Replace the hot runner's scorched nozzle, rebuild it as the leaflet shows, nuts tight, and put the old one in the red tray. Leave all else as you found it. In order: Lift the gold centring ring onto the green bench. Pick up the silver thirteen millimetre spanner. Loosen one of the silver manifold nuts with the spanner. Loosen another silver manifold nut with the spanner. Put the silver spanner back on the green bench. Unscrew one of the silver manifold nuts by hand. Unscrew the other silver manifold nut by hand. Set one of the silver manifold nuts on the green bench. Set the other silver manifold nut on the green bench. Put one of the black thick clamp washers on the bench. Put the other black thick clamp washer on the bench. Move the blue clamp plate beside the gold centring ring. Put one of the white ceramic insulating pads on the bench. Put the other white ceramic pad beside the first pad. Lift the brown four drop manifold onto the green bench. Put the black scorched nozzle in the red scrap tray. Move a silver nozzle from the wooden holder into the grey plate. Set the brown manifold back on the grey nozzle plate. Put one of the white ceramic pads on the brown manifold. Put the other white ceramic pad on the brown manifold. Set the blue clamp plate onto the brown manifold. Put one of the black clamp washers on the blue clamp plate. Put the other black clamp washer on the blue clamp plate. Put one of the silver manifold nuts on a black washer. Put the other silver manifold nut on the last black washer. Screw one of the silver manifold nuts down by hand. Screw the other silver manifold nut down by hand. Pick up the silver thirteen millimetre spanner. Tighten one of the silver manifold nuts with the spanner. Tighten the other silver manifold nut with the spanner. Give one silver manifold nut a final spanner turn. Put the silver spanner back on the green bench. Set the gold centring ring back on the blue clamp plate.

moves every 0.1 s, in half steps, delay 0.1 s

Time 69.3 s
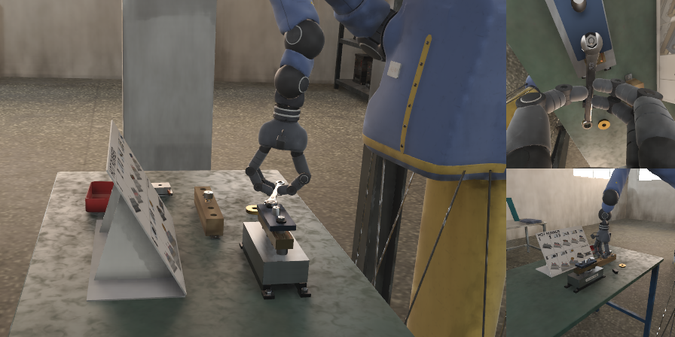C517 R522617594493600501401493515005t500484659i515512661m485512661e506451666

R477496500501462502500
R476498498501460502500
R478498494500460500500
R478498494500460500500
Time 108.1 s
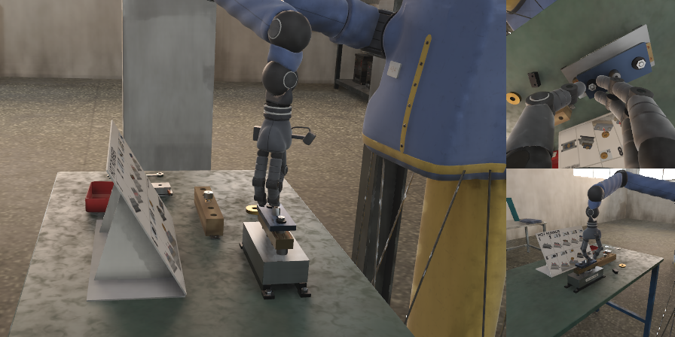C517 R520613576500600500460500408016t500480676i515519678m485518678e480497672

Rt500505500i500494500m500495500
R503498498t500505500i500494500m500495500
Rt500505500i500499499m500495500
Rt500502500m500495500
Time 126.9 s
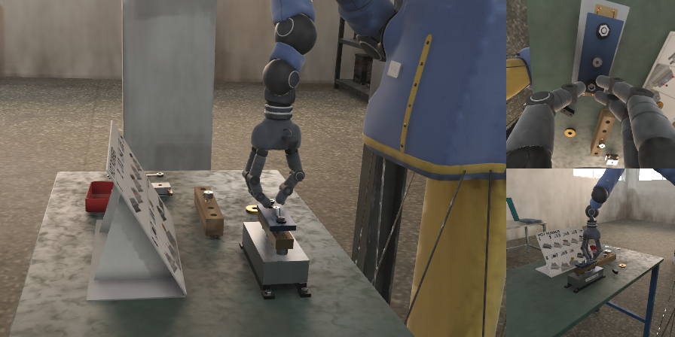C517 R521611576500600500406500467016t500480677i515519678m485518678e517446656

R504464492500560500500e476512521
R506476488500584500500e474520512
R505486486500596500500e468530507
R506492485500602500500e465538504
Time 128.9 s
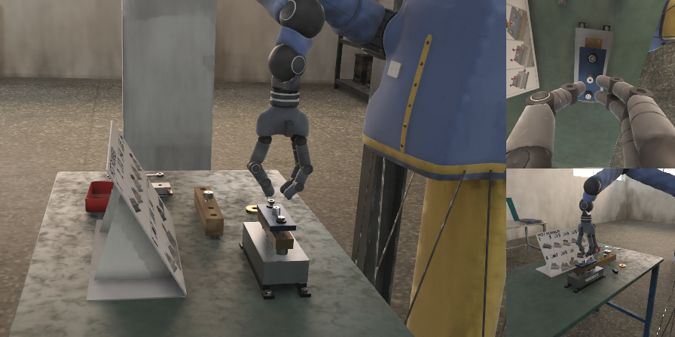C517 R523603564500600500597500524016t500480677i515519678m485518678e492477661

R505502486500602500500
R506504485502602499500
R506502485500602500500e494540485
R506504485500604500500e495536486
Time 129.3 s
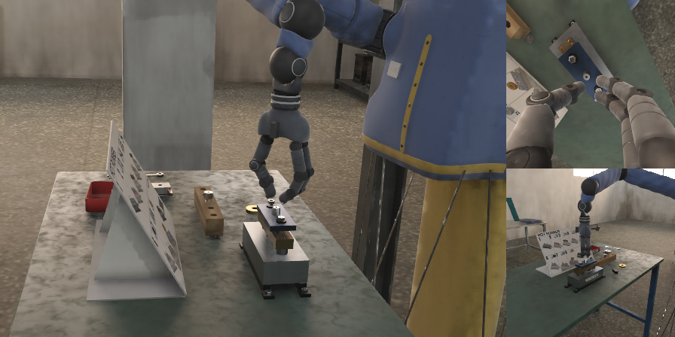C517 R523604561501600500582499443016t500480677i515519678m485518678e489487659

R508502487500604500500e495538486
R508506487500604500500e493544488
R504504485500604500500e495544486
R505504486500602500500e498540484
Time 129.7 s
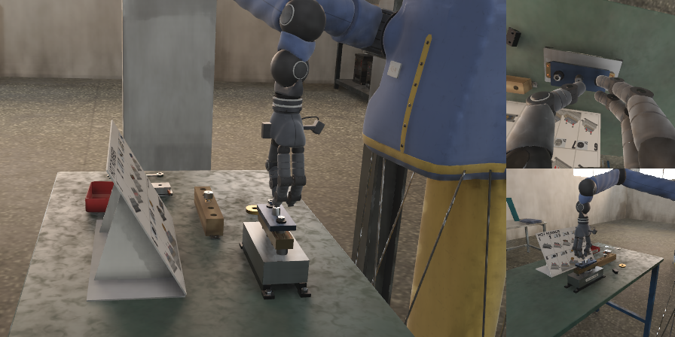C517 R524605558500600500521500402016t500480677i515519678m485518678e488494657

R506504485500594500500e502522486
R508506487500570500500e514486485
R506502488500546500500e518468487
R502498493500522503500e513478490
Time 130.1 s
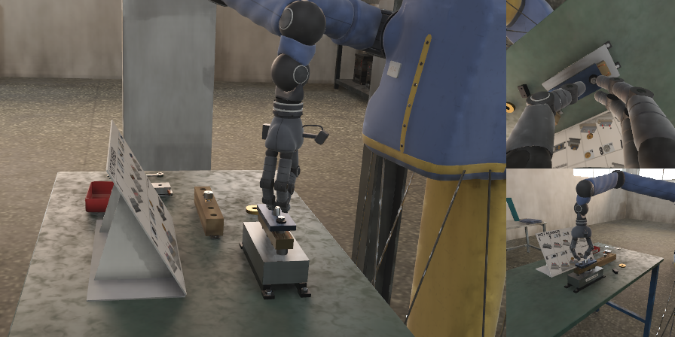C517 R524607555501600500462500408016t500480677i515519678m485518678e489497654

R502498499
hold
hold
R503510500e500500500
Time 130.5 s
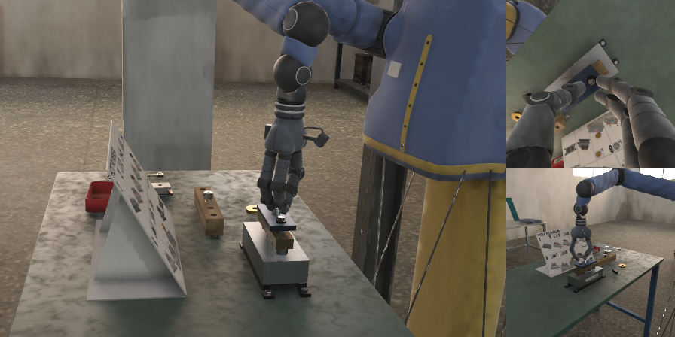C517 R525607554499600500448500414016t500480677i515519678m485518678e490494653

R504522499499500498500e502498499
R504526499e505496494
R503524500t500505500i500495500m500495500e505498494
R503514500t500506500i500494500e504500495
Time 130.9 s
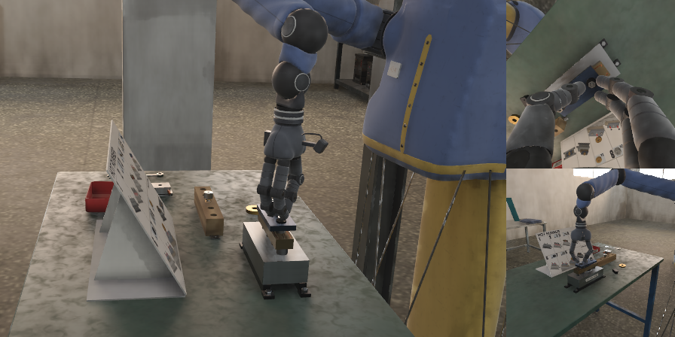C517 R525611554500600500449500414016t500480677i515519678m485518678e491493653

R503504500500500500500t500506500i500494500m500495500
Rt500506500i500494500m500494500
Rt500506500i500494500m500494500
Rt500501500i500494500m500494500
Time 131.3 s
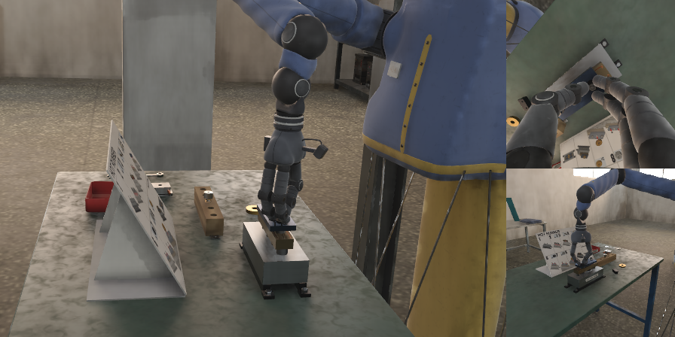C517 R525613554500600500449500414004t500486677i515512679m485513678e492493652

Rt500504498i500498499m500499499
Rt500507496i500496497m500497497
Rt500510495i500494496m500495497
hold
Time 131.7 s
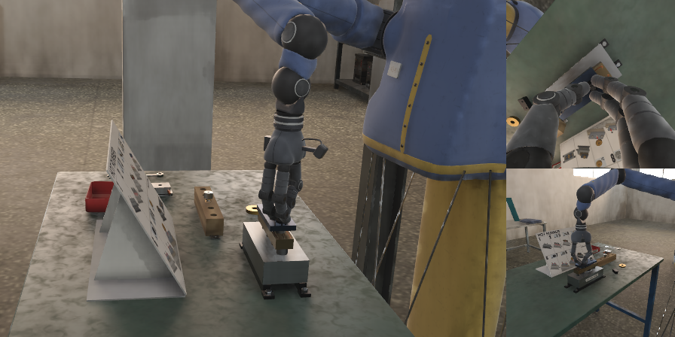C517 R525613554500600500449500414000t500488677i515510679m485509678e492493652

R500498500500492500500t500509496i500492497
R500498500500458500500
R499498498500420500500
R499498498501400502500e520462493
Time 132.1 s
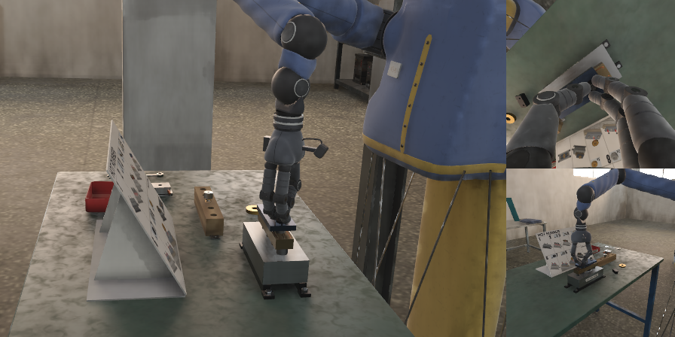C517 R525613555501600500459500409000t500489676i515511679m485508677e492492652

R499498498501396502500
R499498498500396500500e523460490
R502498499500396500500
R502498499500396500500e526462488
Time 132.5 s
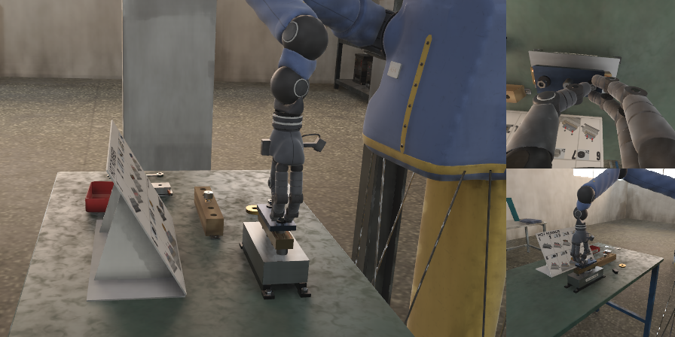C517 R524613554500600500531500405000t500489676i515512679m485507677e496483651

R502498499500396500500i500490495m500499499
R502500499500396500500e530460487
R503500498500394500500
R504498499501392502500e538458484
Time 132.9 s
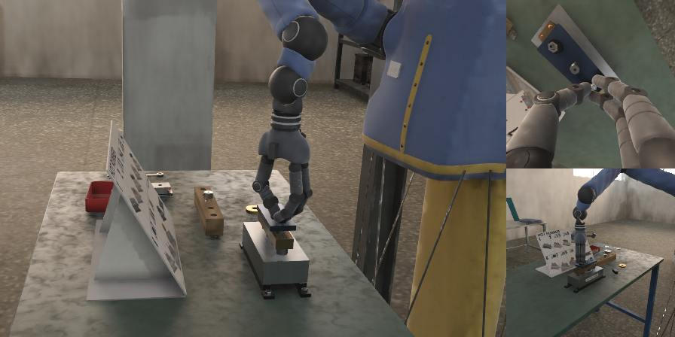C517 R524613554501600500588500453000t500490676i515512679m485506676e502474649

R504498499500392500500
R504498499500392500500e541460484
R504498502500392500500
R504498502498390501500e546460481
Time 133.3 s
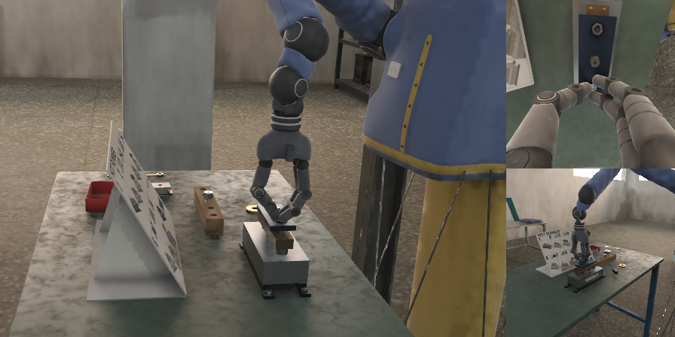C517 R524613553500600500596499529000t500490676i515512679m485506676e510465646

R504498502500390500500
R504498502501390502500
R502500503501392502500e552468479
R502500503498396501500t500507498i500488495m500499500
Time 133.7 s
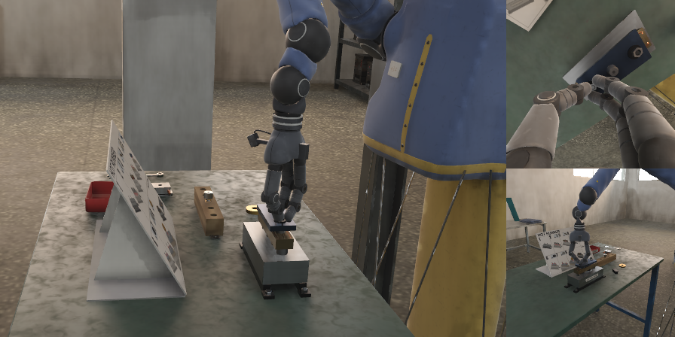C517 R524613553500600500546500589000t500490676i515512679m485506676e520457642

R501500504500404500500
R499500506500410500500e517492492
R501500504501414502500e511496494
R499500506498414501500e499502498
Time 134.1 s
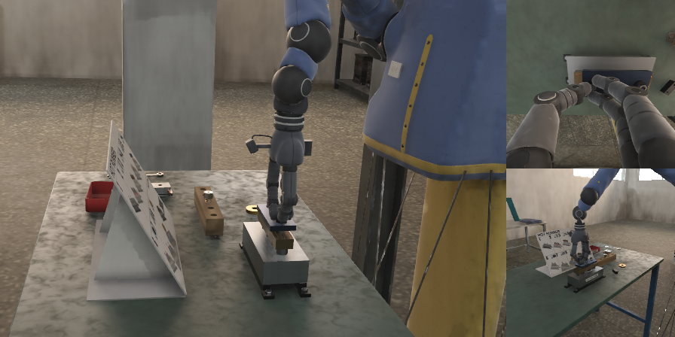C517 R525613553500600500477500597000t500490676i515512679m485506676e529451639

R498500504498414501500e496504501
R498500504500414500500e493506500
R498500504501412502500e490510500
R498500504500414503500e496504498
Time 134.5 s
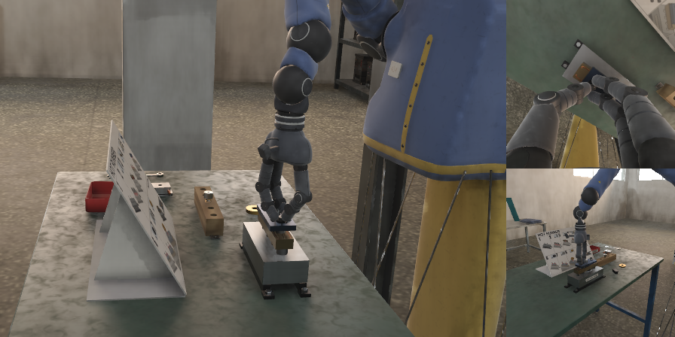C517 R526613553501600500424501565000t500490676i515511679m485505676e529451639

R497500502498414501500i500489495m500501500e497504500
R497500502500414500500e500504497
R497502502501412502500e490510500
R498500501500422503500t500506498i500492497
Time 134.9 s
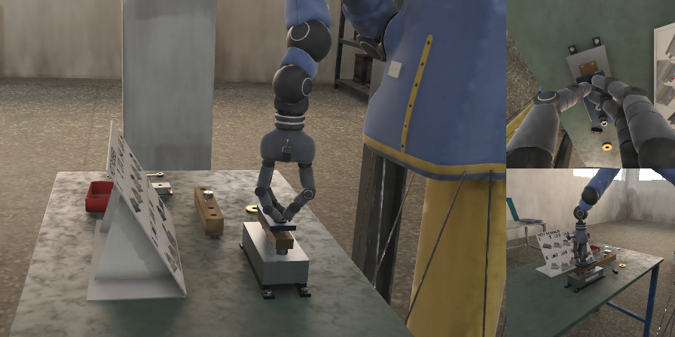C517 R526612554501600500400501507000t500489676i515511678m485505676e529451639

R498500501498452501500t500502499i500498499e493506500
Rt500499500i500501500e482512503
R497500500500498500500t500498500i500504501m500502500
Rt500497500i500506501m500504500
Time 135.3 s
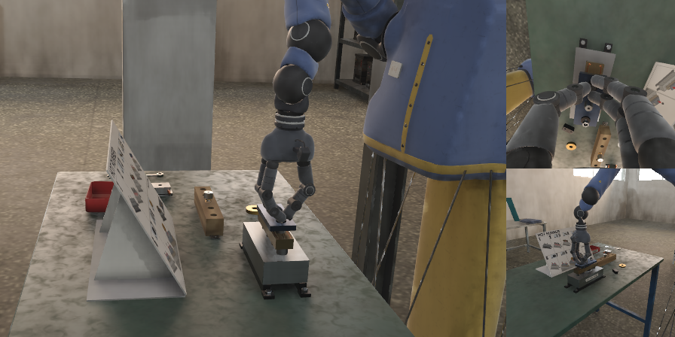C517 R526612554500600500405500470000t500489677i515510678m485506676e527451640

Rt500496499i500506500m500506500
Rt500493499i500506499m500509501
Rt500493500m500508502
R503498500500502500500t500496500i500502500m500506501
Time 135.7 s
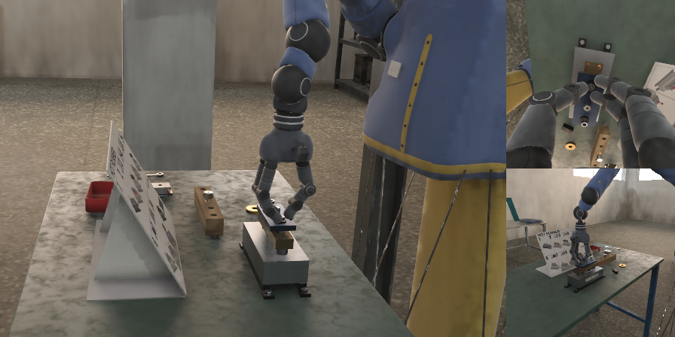C517 R525613554500600500405500470007t500484676i515516678m485510676e527451640

R503498500500532500500t500500501
R503496500500574500500t500501500m500502500
R502496499500600500500
R500498497500610500500
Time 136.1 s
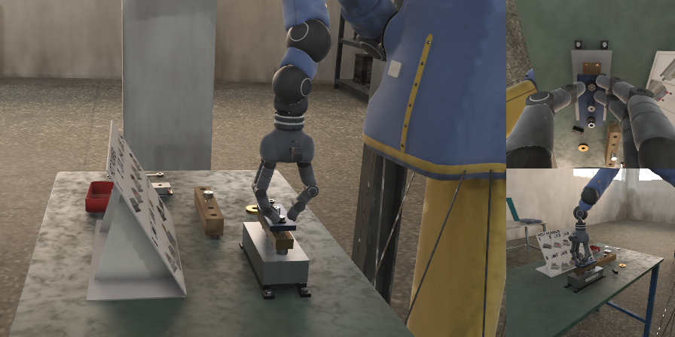C517 R525613554500600500400500495016t500479677i515519678m485518677e523453641

R502500499500610500500
R503500500500608500500
R502498499501608502500e460544510
R502498499501608502500
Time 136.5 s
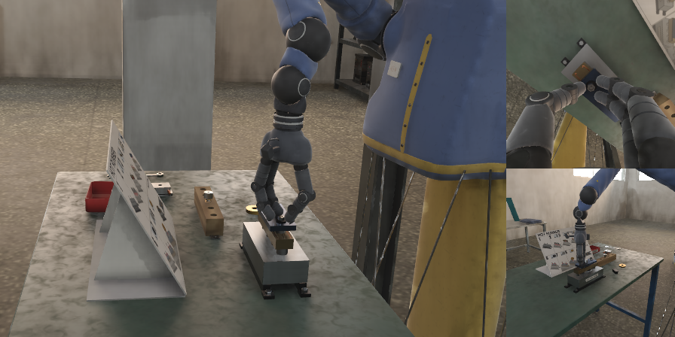C517 R525613553500600499427501568016t500480676i515519678m485518678e512462645

R499498498500610500500
R500498500500610500500e463546511
R500500500500608500500
R501498502500608500500
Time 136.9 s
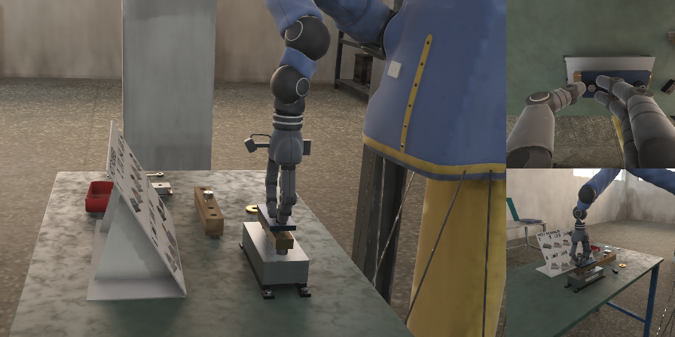C517 R524612553500600500497500600016t500480676i515519678m485518678e504472648

R501500502500606500500
R501498502500606500500e475544504
R501498502501604502500
R501498502502602499500
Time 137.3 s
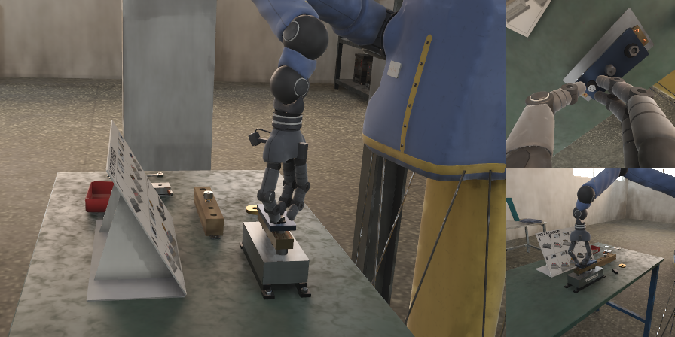C517 R524613553500600499568500573016t500480676i515519678m485518678e498481650

R501500502502602499500
R500500503500604500500e482542503
R502498503501602502500
R504498502500604500500
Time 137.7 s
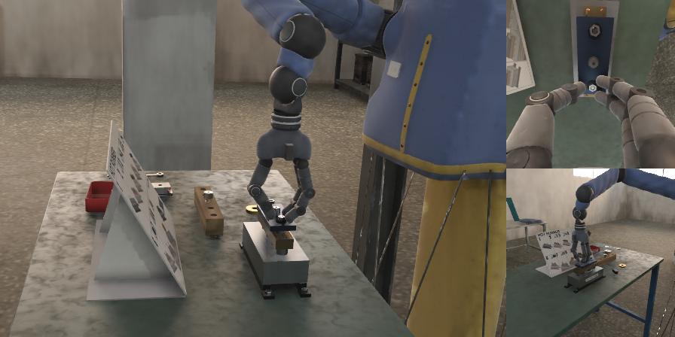C517 R524613554500600500600500507016t500480676i515519678m485518678e493490652

R506498501500604500500e484542502
R504500502500602500500
R506498501500602500500
R504500502500600500500e492536499
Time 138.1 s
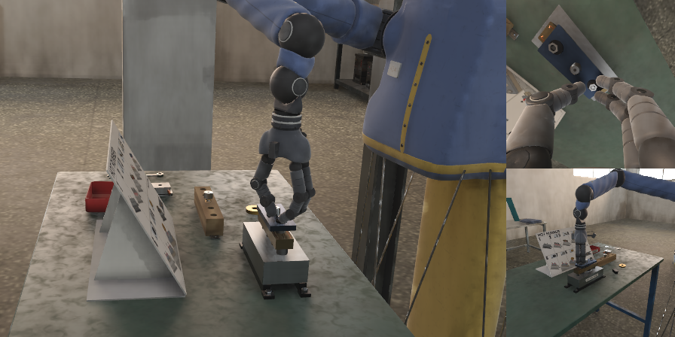C517 R524612554500600500577500437016t500480676i515519678m485518678e490498653

R503498500500598500500
R504498502500596500500
R504498499500592500500e499510498
R504500499500594500500e505490496
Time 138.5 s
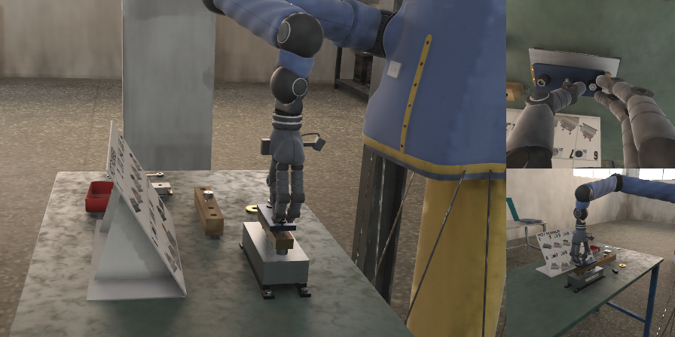C517 R524612554500600500517500401016t500480676i515519678m485518678e487505654

R506498498500596500500
R506500501500580500500t500504500i500495500m500496500
R503500500500544500500e497514500
Rt500504500i500495500
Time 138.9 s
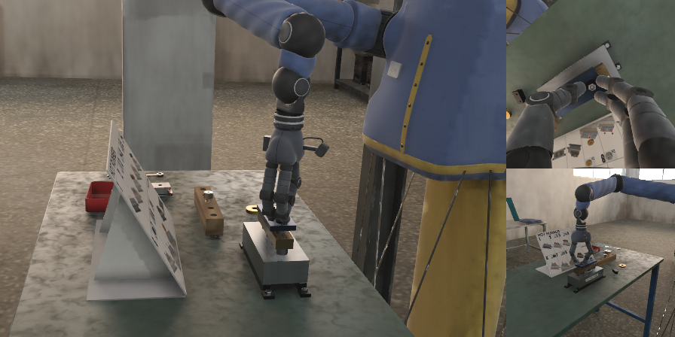C517 R525613554500600500454500411015t500481676i515518678m485518678e487506653

Rt500504500i500495500m500496500
Rt500504501i500495500m500496501
Rt500504500i500499499m500496500
Rt500499500i500500499m500495500
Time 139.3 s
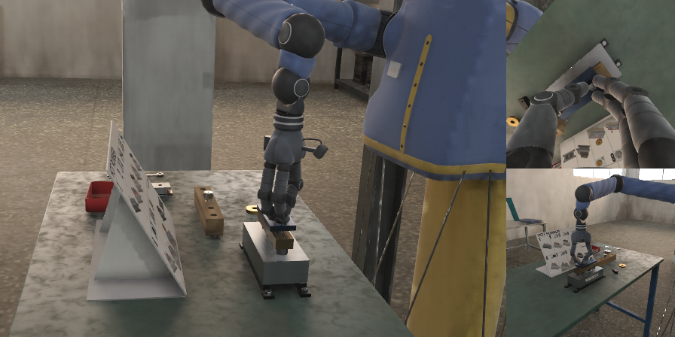C517 R525613554500600500449500414004t500486677i515512679m485513678e488506653

Rt500502499i500498499m500499499
Rt500505498i500495499m500498499
Rt500509497i500493498m500496498
R502498499500482500500t500506498i500495499m500498499
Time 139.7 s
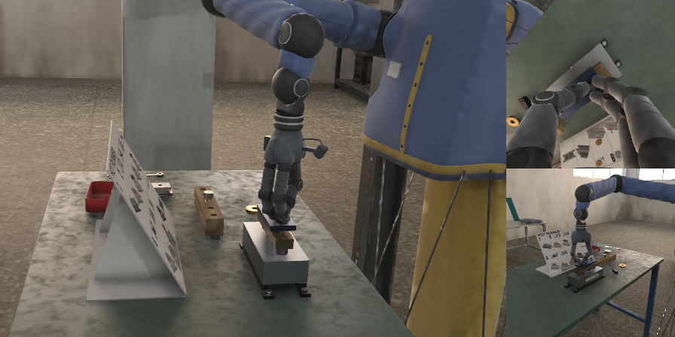C517 R525613554500600500449500414001t500487677i515511678m485509677e488506653

R500498500500444500500m500499500
R500498500500414500500i500495498
R500498500500404500500t500506497m500498499e509468498
R499498498501400502500t500507497i500494497m500497499
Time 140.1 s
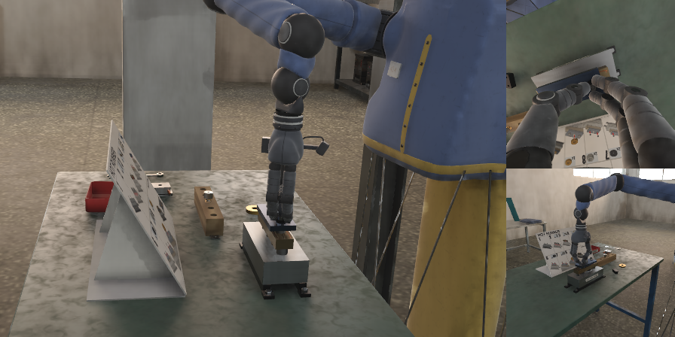C517 R525613554500600500490500400000t500488676i515511678m485508677e488503653

R499498498501400502500t500508497i500493497
R500498497500396500500i500492497m500496498e512466496
R502498499500398500500
R502498499500398500500i500491497
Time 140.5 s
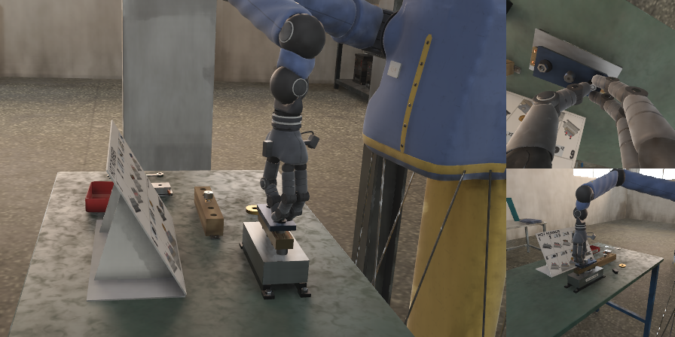C517 R524613554500600500560500420000t500489676i515512679m485507677e491495652

R502500499500398500500i500490496e518464494
R502500499501396502500
R504498499501396502500t500507497m500499500
R504498499500398500500
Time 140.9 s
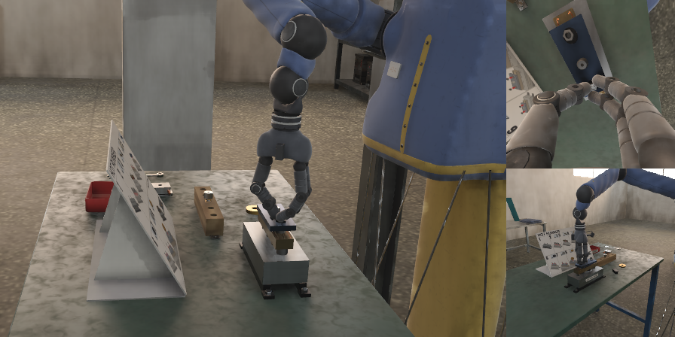C517 R524613554500600500599500483000t500489676i515512679m485506676e495487651

R503500500500396500500e523462490
R503500500500394500500
R504500502501396502500
R504500502501394502500e533458487
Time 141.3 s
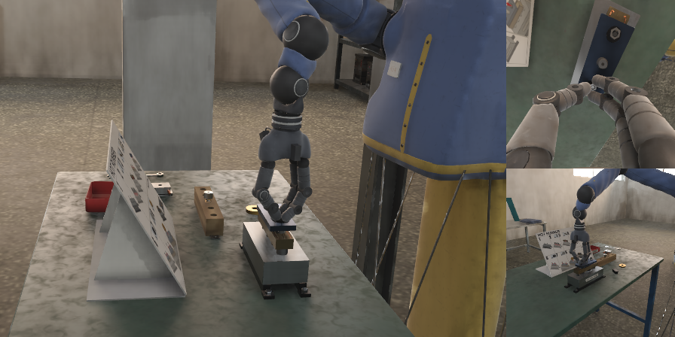C517 R524613553500600500584500555000t500489676i515512679m485506676e500478649

R504500502500392500500
R502500503500392500500
R502500503500390500500m500501501e538458487
R502500503500392503500
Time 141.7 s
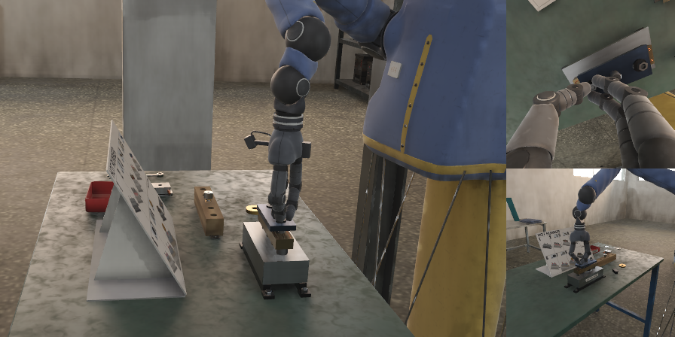C517 R525613553501600500520500598000t500489676i515512679m485505676e506469647

R501500504500392503500
R501500504501392502500
R501500504500390500500e545464483
R498500504500392500500
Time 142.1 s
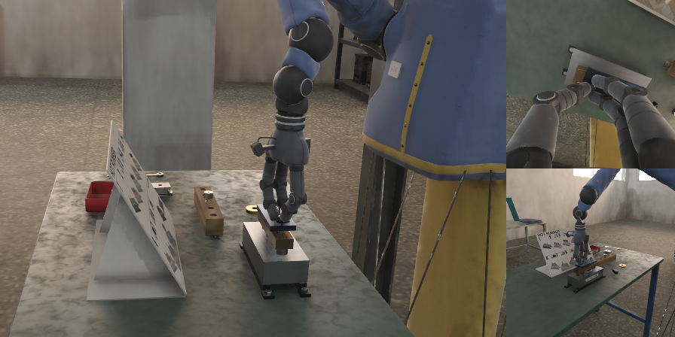C517 R526612553500600500444500583000t500489676i515511679m485505676e516460643

R498500504498392501500i500489495m500502501
R498500504498392501500
R497500502498396501500
R497500502500404500500e520490490
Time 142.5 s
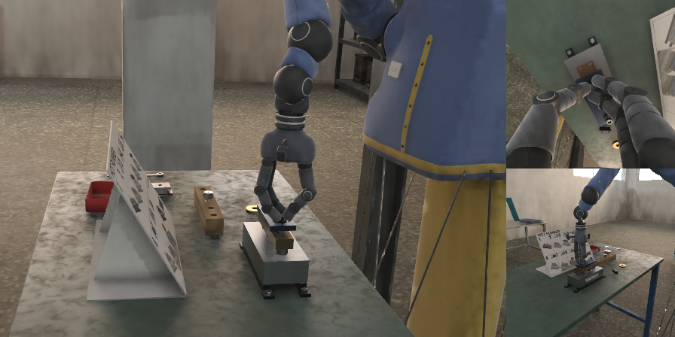C517 R526612554500600500402500519000t500489676i515511679m485505676e526452640

R498500501500416500500t500506498i500493497m500502501e498504497
R498500501500448500500t500502499i500497499m500501500e482512503
Rt500499500i500501500e479514506
Rt500498500i500503500m500503500
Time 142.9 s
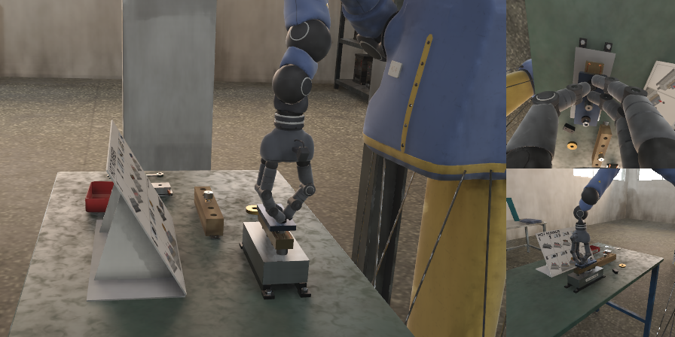C517 R525612554501600500404501471000t500488676i515511678m485505676e528451639

Rt500497500i500504500m500504500
R502498499t500497499i500505500m500505500
Rt500494500i500506500m500509501
Rt500493500m500509502
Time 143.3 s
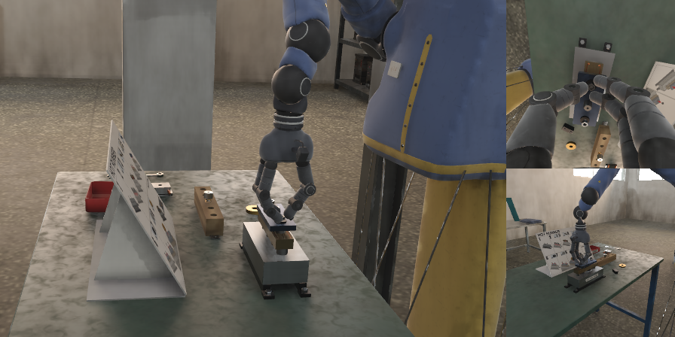C517 R525612554501600500404501471006t500484676i515515678m485510676e527451640

Rt500497501
R503498500500520500500m500504501
R503498500500562500500t500501500
R500498500500594500500
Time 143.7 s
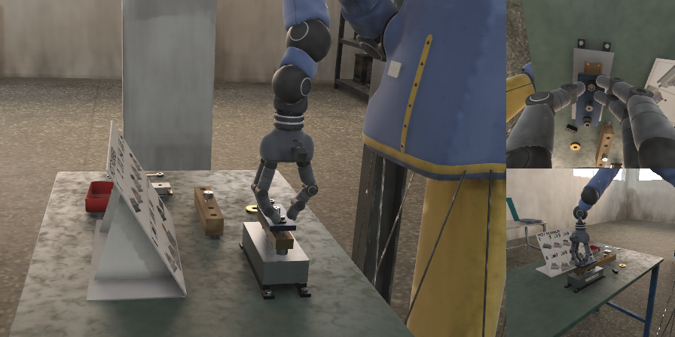C517 R525612554501600500402501481016t500479677i515519678m485518678e526452640

R500498497500606500500
R502498499500608500500
R503498500501610502500
R502498499501608502500
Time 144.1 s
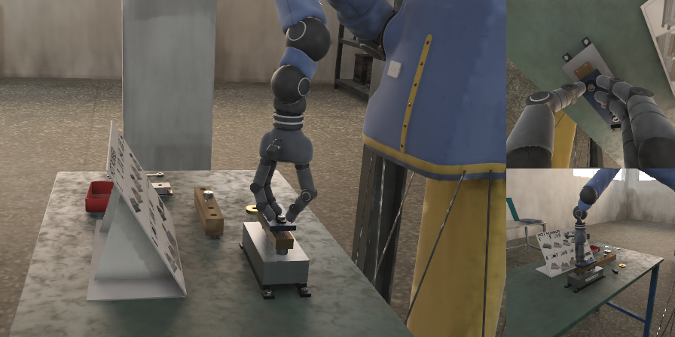C517 R525612553501600500417501555016t500480677i515519678m485518678e515460644

R502498499500608500500e463544508
R499500498500610500500
R500498500500608500500
R501498502500606500500
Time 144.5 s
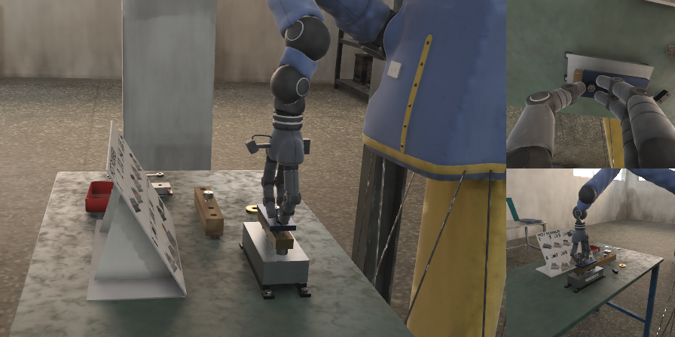C517 R525612553500600500472500596016t500480677i515519678m485518678e507469647

R500498500501608502500e469548506
R501500502501608502500
R501500502500606500500e475544504
R501498502500604500500
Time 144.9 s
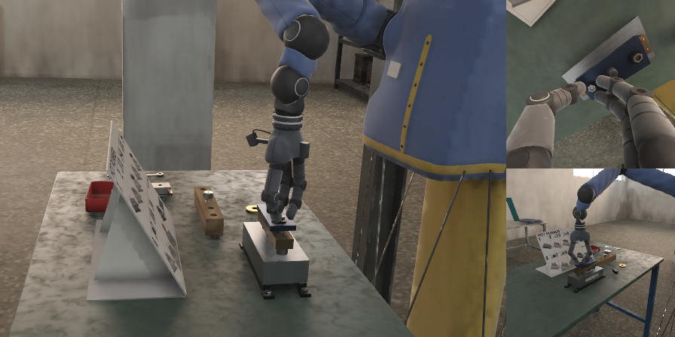C517 R524612553500600500556500583016t500480677i515519678m485518678e499478649

R501498502500602500500
R501500502500602500500
R501500502500602500500e483542500
R502498503502602499500
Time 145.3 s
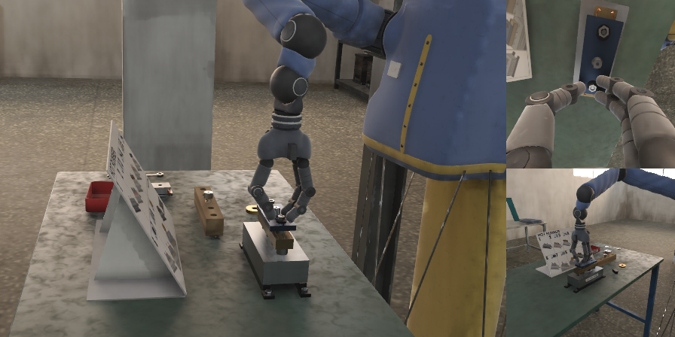C517 R524612554500600500598500521016t500480677i515519678m485518678e494488652

R504498502500602500500
R504500502500604500500
R504498502500604500500e488538501
R504498502502604499500
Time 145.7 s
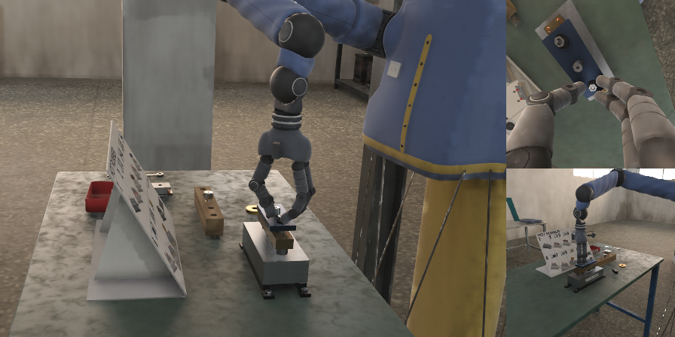C517 R524612554500600500586500449016t500480677i515519678m485518678e490496653

R504498502502602499500
R504500499500600500500e492536499
R504500499501596502500
R504498499500592500500e498518497
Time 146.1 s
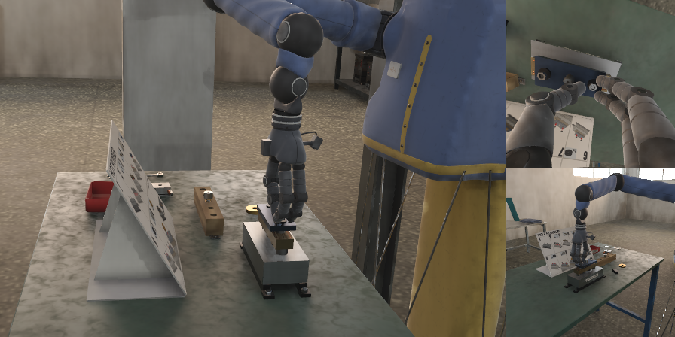C517 R524613554500600500529500404016t500480677i515519678m485518678e488503653

R506498501500592500500e502494499
R506498501500594500500e500498500
R504500499500588500500t500505500i500494500m500495500
R502500499500554500500
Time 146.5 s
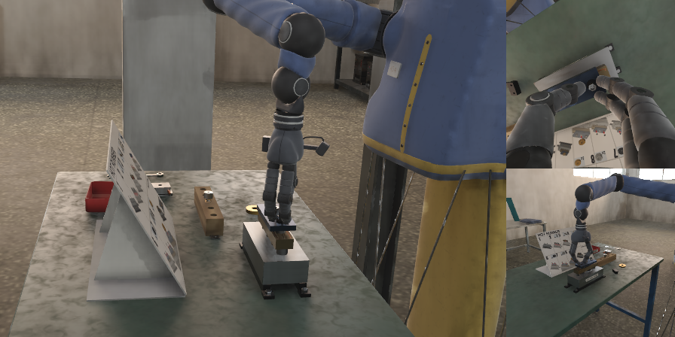C517 R525612554500600500471500404016t500480677i515519678m485518678e488504653

R502500499500520500500t500505500i500494499
Rt500505500i500494499m500495500
Rt500501500i500494500m500495500
R503496500t500499500i500501500m500495500
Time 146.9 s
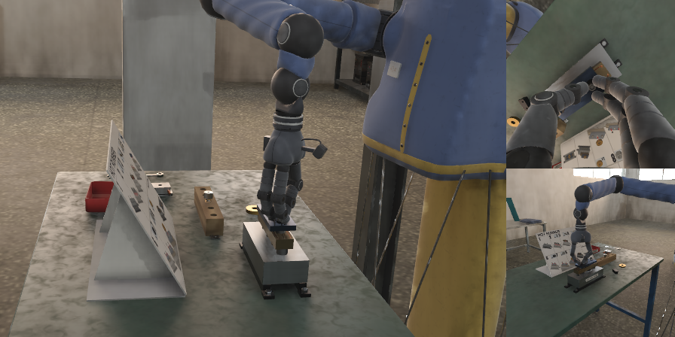C517 R525613554500600500448500415005t500485677i515512678m485513678e487507653

R501498502500490500500t500501500i500499500m500498500
R501498502500456500500t500505498i500497498m500499499e503486500
R500498500500420500500t500508497i500494498m500497498
R500498500500404500500t500506498i500495498m500498499
